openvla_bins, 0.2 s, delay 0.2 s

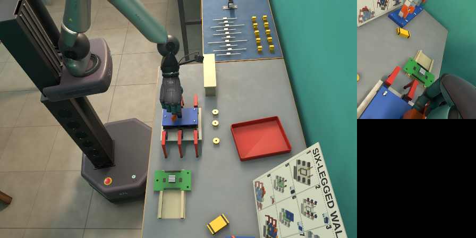R 1 -34 1046, 12 57 81, -4 82 -57, 9, tips 15 29 125, 16 62 126, 7 44 74, -10 40 66, -22 39 60. Base. Camera 972, -12 -57 -81

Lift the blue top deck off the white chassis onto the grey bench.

128 128 128 128 128 128 0 128 133 126 129 123 126 128 128 126 128 128 126 128 128 127 128 128 128
